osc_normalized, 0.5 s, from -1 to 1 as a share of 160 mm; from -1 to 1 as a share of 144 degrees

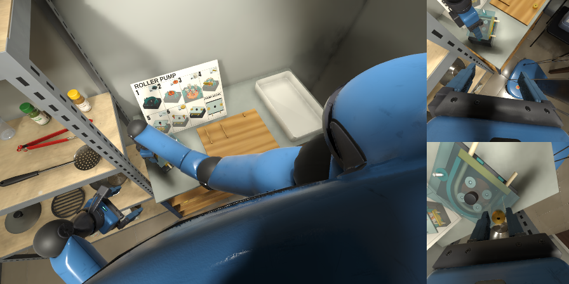R 531 29 98, 0 0 -100, -91 42 0, 36. L 335 155 255, 32 -48 -82, -92 -36 -15, 94. Camera 87 -31 912, 41 -22 -88, -48 -88 0

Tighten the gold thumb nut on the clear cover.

[0.012, 0.010, -0.001, 0.000, -0.002, 0.412, 0.23, 0.001, 0.001, 0.000, 0.000, 0.000, 0.000, -1.00]
